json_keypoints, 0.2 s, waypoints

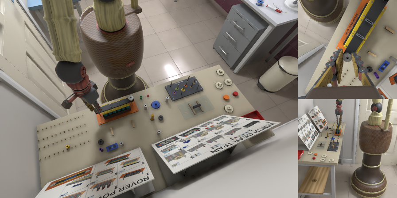R 422 -313 105, 0 1 -100, 94 34 0, 24. Base. Camera 812 -298 774, -38 29 -88, 57 82 2
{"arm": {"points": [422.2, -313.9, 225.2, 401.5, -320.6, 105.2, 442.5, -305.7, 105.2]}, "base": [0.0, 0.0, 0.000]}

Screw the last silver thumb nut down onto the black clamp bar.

{"arm": {"points": [422.0, -313.0, 224.5, 411.3, -311.4, 104.5, 431.5, -314.6, 104.4]}, "base": [0.6, 0.6, 0.000]}
